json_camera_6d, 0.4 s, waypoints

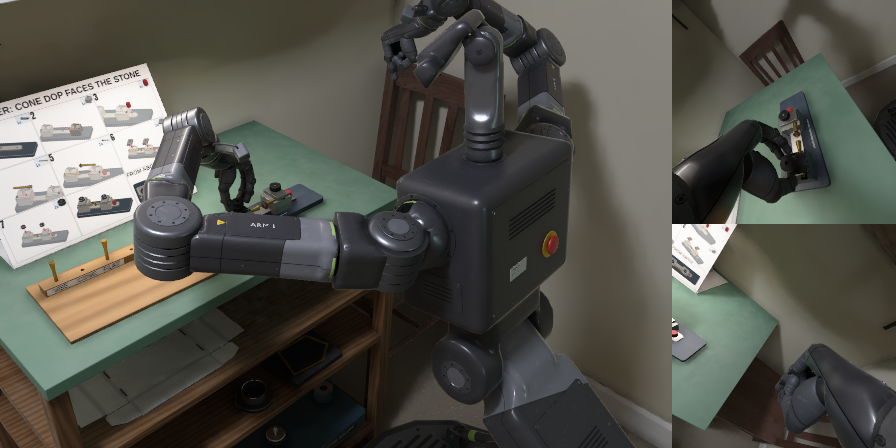R 131 -326 1502, -2 83 56, -72 -39 57, 0, tips 22 44 80, 18 48 125, 6 44 75, -10 40 66, -22 38 59. L -202 -48 1397, -2 84 54, -49 47 -74, 30, tips 14 -24 124, 24 -69 125, 6 -68 126, -10 -43 57, -22 -42 51. Camera 810, 2 -83 -55
{"right": {"position": [0.131, -0.326, 1.502], "rotation": [-0.692, 0.392, -0.606, -0.722, -0.394, 0.569], "gripper": 0.000, "thumb": [0.022, 0.044, 0.080], "index": [0.018, 0.048, 0.125], "middle": [0.006, 0.044, 0.075], "ring": [-0.010, 0.040, 0.066], "little": [-0.022, 0.038, 0.059]}, "left": {"position": [-0.202, -0.048, 1.397], "rotation": [0.873, 0.278, -0.400, -0.487, 0.466, -0.739], "gripper": 0.030, "thumb": [0.014, -0.024, 0.124], "index": [0.024, -0.069, 0.125], "middle": [0.006, -0.068, 0.126], "ring": [-0.010, -0.043, 0.057], "little": [-0.022, -0.042, 0.051]}}

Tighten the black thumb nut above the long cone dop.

{"right": {"position": [0.132, -0.325, 1.502], "rotation": [-0.693, 0.391, -0.606, -0.721, -0.395, 0.569], "gripper": 0.000, "thumb": [0.021, 0.044, 0.081], "index": [0.017, 0.048, 0.124], "middle": [0.006, 0.043, 0.075], "ring": [-0.010, 0.040, 0.067], "little": [-0.022, 0.038, 0.059]}, "left": {"position": [-0.201, -0.048, 1.397], "rotation": [0.974, -0.110, 0.197, 0.225, 0.539, -0.812], "gripper": 0.036, "thumb": [0.015, -0.021, 0.124], "index": [0.024, -0.071, 0.125], "middle": [0.006, -0.072, 0.125], "ring": [-0.010, -0.041, 0.064], "little": [-0.021, -0.039, 0.057]}}
